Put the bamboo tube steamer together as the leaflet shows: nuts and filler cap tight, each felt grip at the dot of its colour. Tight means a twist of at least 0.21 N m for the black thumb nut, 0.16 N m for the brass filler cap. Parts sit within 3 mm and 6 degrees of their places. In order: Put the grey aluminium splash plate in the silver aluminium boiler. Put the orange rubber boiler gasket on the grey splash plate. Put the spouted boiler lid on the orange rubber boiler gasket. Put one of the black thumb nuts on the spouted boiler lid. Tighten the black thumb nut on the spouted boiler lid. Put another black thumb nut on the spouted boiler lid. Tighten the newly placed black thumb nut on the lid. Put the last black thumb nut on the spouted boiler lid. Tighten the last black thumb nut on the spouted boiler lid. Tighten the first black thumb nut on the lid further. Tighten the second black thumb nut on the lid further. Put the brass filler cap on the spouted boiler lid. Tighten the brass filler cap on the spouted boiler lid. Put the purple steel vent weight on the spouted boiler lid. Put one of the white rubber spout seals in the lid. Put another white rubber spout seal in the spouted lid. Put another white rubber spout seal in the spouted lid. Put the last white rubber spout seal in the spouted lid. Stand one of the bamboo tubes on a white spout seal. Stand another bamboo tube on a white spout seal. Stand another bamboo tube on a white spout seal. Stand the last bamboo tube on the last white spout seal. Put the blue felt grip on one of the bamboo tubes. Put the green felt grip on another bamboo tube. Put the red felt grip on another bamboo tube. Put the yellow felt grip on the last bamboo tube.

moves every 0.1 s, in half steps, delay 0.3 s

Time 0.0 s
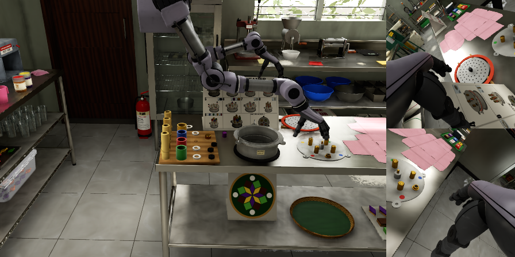C525 R622656566500600500600500498096t515488623i526605624m505606625r484606622l460602603e518595575 L606632703500600500400500502096t515512623i526395624m505394625r484394622l460398603e503601694

hold
R490484493500496500500
R476458481500490500500
R463434467500484500500
R455422461500478500500
R452416459500474500500
R450418458501472503500
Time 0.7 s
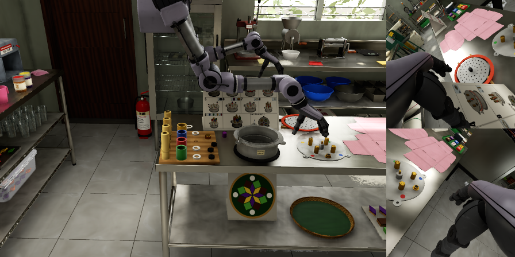C525 R618650564500600500600500502096t515488623i526605624m505606625r484606622l460602603e516597574 L606632703500600500400500502096t515512623i526395624m505394625r484394622l460398603e503601694

R447418459501470503500
R449420460501470503500
R449420460502470501500
R449418460502470501500
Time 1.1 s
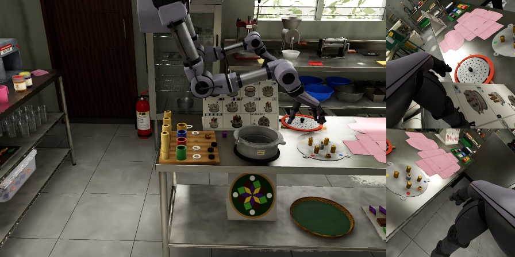C525 R608633555500600500598500520096t515488623i526605624m505606625r484606622l460602603e508601565 L606632703500600500400500502096t515512623i526395624m505394625r484394622l460398603e503601694

R451420460501472503500
R453420461501474503500
R454420462501476503500
R454422462502480501500
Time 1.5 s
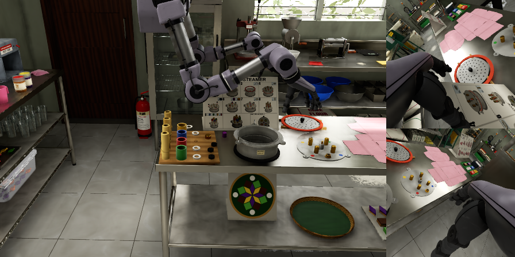C525 R597614546501600500590500543096t515488623i526605624m505606625r484606622l460602603e503600544 L606632703500600500400500502096t515512623i526395624m505394625r484394622l460398603e503601694

R467444473502488501500
R484474487
hold
R500500500
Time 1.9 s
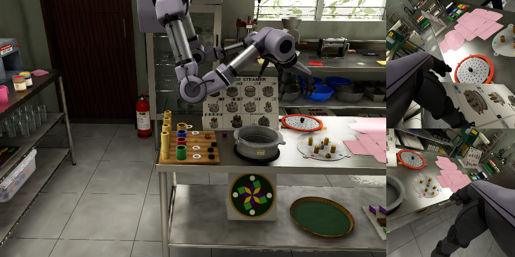C525 R588599539501600499584500555096t515488623i526605624m505606625r484606622l460602603e499592521 L606632702500600500400500502096t515512623i526395624m505394625r484394622l460398603e503601694

hold
hold
hold
L499484502
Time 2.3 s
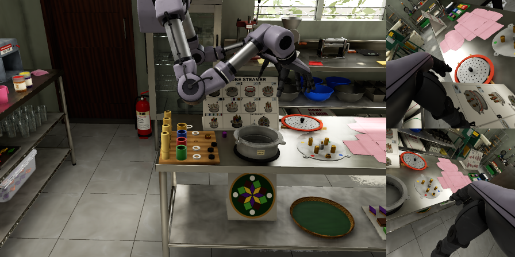C525 R587599539500600500583500555096t515488623i526605624m505606625r484606622l460602603e499591519 L606632703500600500400500502096t515512623i526395624m505394625r484394622l460398603e503601694

L499468502
L501456503
L502460501
L501474498
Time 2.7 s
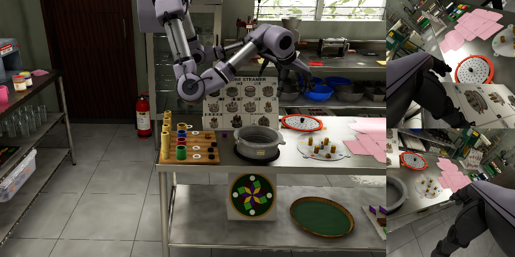C525 R587599539500600500583500555096t515488623i526605624m505606625r484606622l460602603e499591519 L605630703500600500400500502096t515512623i526395624m505394625r484394622l460398603e503601694

hold
hold
L500500500
hold
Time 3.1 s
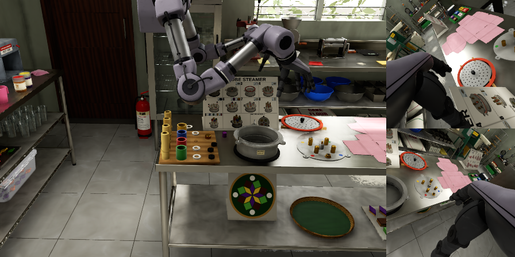C525 R587599539500600500583500555096t515488623i526605624m505606625r484606622l460602603e499591519 L606624703500600500400500502096t515512623i526395624m505394625r484394622l460398603e505600696

Lr500502500
Lr502520501l502508504
Lr504552487l508536505
Lr505562457l512560485
Lr503542447l510554458
Lr500515460l505528454
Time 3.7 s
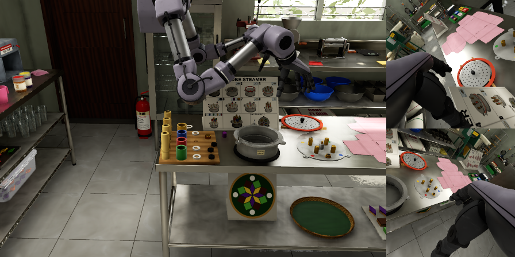C525 R587599539500600500583500555096t515488623i526605624m505606625r484606622l460602603e499591519 L606624703500600500400500502096t515512623i526395624m505394625r486418622l463410608e505600696

Ll501506473
Lr500500494l500499490
Ll500499496
B500501495
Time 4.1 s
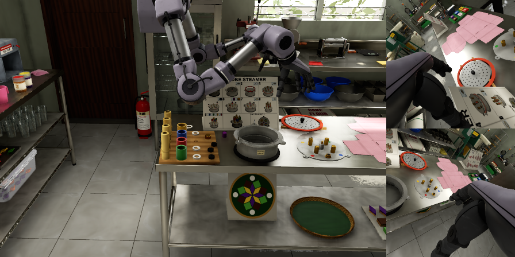C525 R587599539500600500583500555096t515488623i526605624m505606625r484606622l460602603e499591519 L606624703500600500400500502096t515512623i526395624m505394625r489460569l473464564e505600696

B499502487
B497503477
B496505467
B496506458
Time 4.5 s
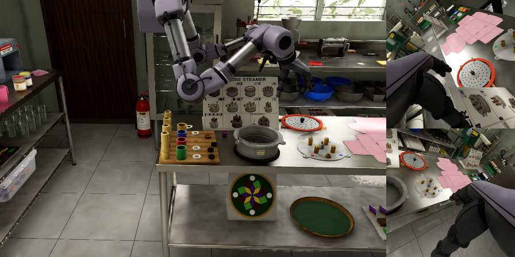C525 R586599538500600500584500554096t515488623i526605624m505606625r484606622l460602603e497591519 L607624701500600500400500504096t515512623i526395624m505394625r489460566l473463560e506600695

B495507449
B494509441
B494510435
B494511430
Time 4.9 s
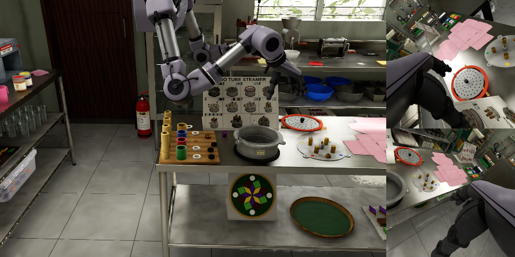C525 R576599529500600500589500545096t515488623i526605624m505606625r484606622l460602603e488591519 L613624689500600500401500514096t515512623i526395624m505394625r489460566l473463560e511600694

B493511425
R500500500 B492512420
B492512417
B492512416
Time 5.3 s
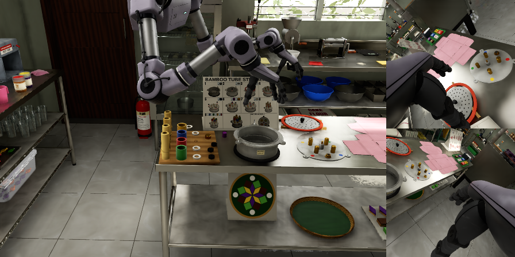C525 R551599512500600500597500524096t515488623i526605624m505606625r484606622l460602603e460591523 L622624661500600500406500535096t515512623i526395624m505394625r489460566l473463560e525600687

B492513416
B492513417
B493512418
B493511421
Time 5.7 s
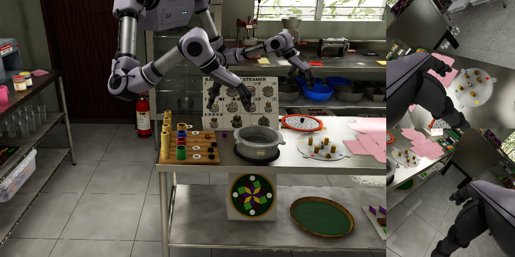C525 R523599502500600500600500503096t515488623i526605624m505606625r484606622l460602603e441591530 L625624632500600500416500554096t515512623i526395624m505394625r489460566l473463560e534600680

B493511426
B493510434
B494509439
B495508447
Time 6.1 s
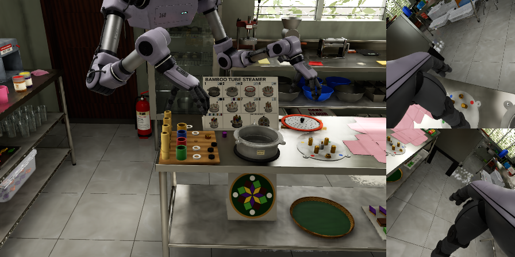C525 R492599497500600500598500480096t515488623i526605624m505606625r484606622l460602603e417591544 L620624600500600500431500572096t515512623i526395624m505394625r489460566l473463560e544600668

B496507455
B497506463
B497504473
B498502482
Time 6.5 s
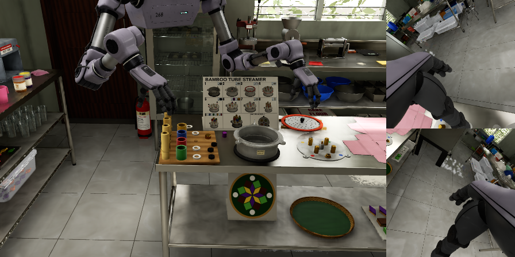C525 R468599499500600500593500463096t515488623i526605624m505606625r484606622l460602603e402591559 L613624579500600500444500583096t515512623i526395624m505394625r489460566l473463560e549600658

B499501492
hold
hold
hold
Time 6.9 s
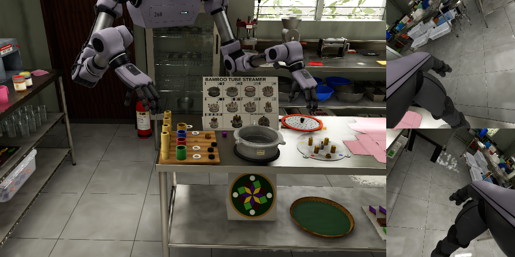C525 R459599501500600500590500457096t515488623i526605624m505606625r484606622l460602603e396591567 L608624570500600500451500587096t515512623i526395624m505394625r489460566l473463560e551600652

hold
hold
R500504500 L500504500
R500514500e500514500 L500514500e500514500
R500532500e500532500 L500532500e500532500
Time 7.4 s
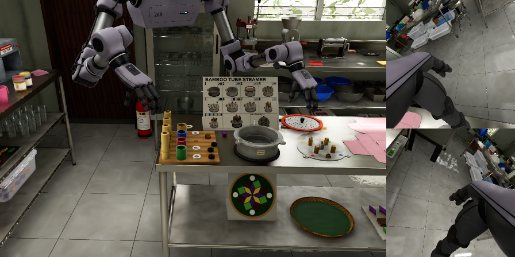C525 R459599501500600500590500457096t515488623i526605624m505606625r484606622l460602603e397591567 L609624570500600500450500587096t515512623i526395624m505394625r489460566l473463560e551600653

R500546500e499544502 L499548502e500544500
R500556500e502548505 L500556500e497546501
R500552500e500546504 L500552500e497544501
R499546502e499544502 L500544500e500544500
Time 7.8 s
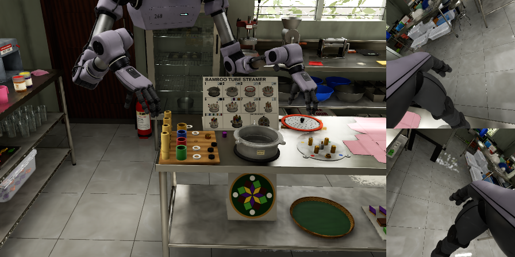C525 R459603501500600500590500457096t515488623i526605624m505606625r484606622l460602603e397597567 L609628570500600500450500587096t515512623i526395624m505394625r489460566l473463560e551605653

R500540500e498542499 L500538500e500544500
R500538500e499542497 L500538500e501542498
R500530500e499538493 L500530500e504540497
Re498522495 Le504524497
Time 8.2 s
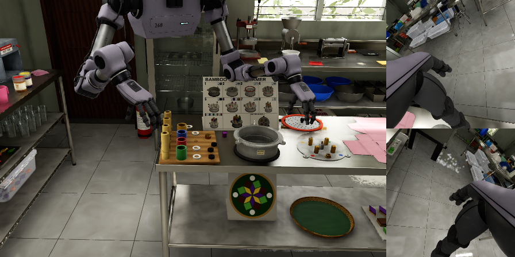C525 R459613501500600500590500457096t515488623i526605624m505606625r484606622l460602603e397604568 L609638570500600500450500587096t515512623i526395624m505394625r489460566l473463560e550612653

hold
hold
L500502500
R500502500
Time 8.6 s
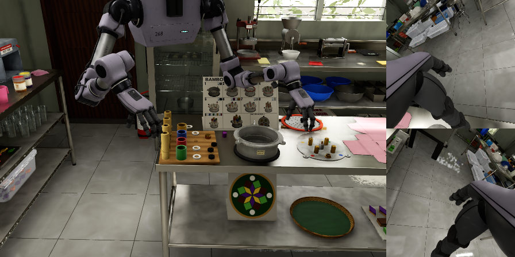C525 R459619501500600500590500457096t515488623i526605624m505606625r484606622l460602603e397611567 L609643570500600500450500587096t515512623i526395624m505394625r489460566l473463560e551620652

L502504505500498500500t500498501i500501501m500502500
L514512534500490500500t500495501i500505501m500505500
L526522566500480500500t500492501i499508501m500508500
L536530591500470500500t500490501i499509500m500510500
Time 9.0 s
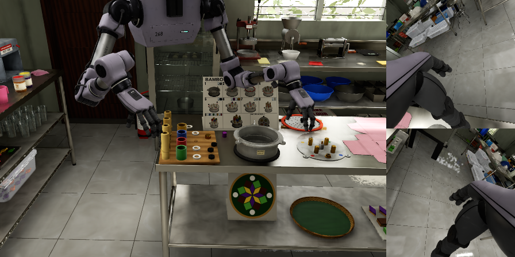C525 R459619501500600500590500457096t515488623i526605624m505606625r484606622l460602603e397611567 L609644570500600500450500587096t515512623i526395625m505394625r489460566l473463560e551620653

L540532596500464500500t500490500i500506499m500511500
L538534599500460500500t500489500m500511500
L537534601500460500500t500489500i500504499m500511500
L536530596500460500500t500489500i499507499m500511500
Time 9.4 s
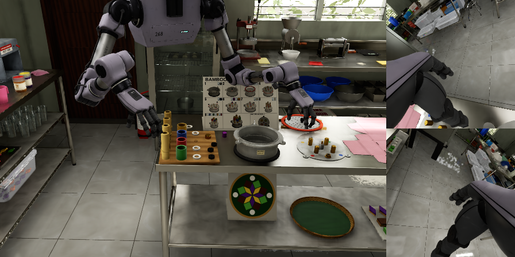C525 R459619501500600500590500457096t515488623i526605624m505606625r484606622l460602603e396611567 L615649587500600500434500575079t515501625i525408627m505405625r489460566l473463560e555619671

L537528592500460500500t500489500i499509500m500511500
L536526587501462498500t500496500i499510500m500505500
L534528586501462498500t500497500i500505500m500504500
L531526582500460500500t500498500i500505500
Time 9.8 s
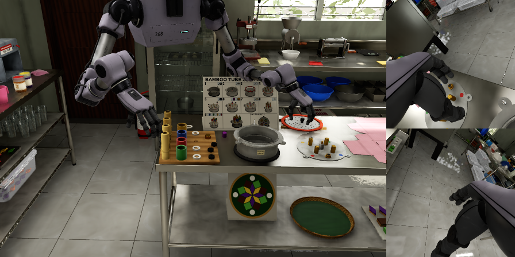C525 R459619501500600500590500457096t515488623i526605624m505606625r484606622l460602603e396611567 L623655607500600500415500553055t515487624i524415625m505419625r489460566l473463560e558613689

L533524583500460500500i500501500m500502500
L533524583500460500500t500491499i500505500m500505499r500500498l500500498
L533526583500460500500t500499500i500502500m500501500r500500501l500500499
L532526585500460500500i500501500m500499500r500500501
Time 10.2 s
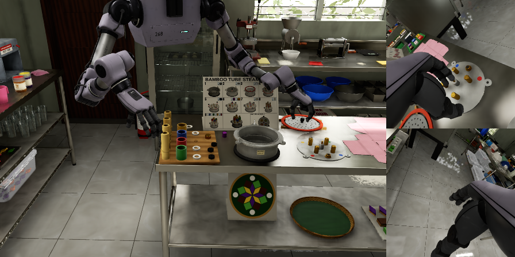C525 R459619501500600500590500457096t515488623i526605624m505606625r484606622l460602603e396611567 L630661625500600500404500527047t515484624i523422625m505423625r489460566l473463560e562606701

L532526585503460499500l500500501
L532528585503462499500
L534528586500460500500
L535528588500460500500
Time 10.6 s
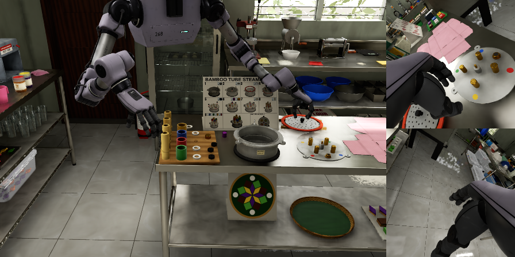C525 R459619501500600500590500457096t515488623i526605624m505606625r484606622l460602603e396611567 L636666640500600499400500502043t515482624i523423625m505424625r489460566l473463559e564600707

L536528594500460500500
L536530596500460500500
L536530598503460499500
L536532598503462499500
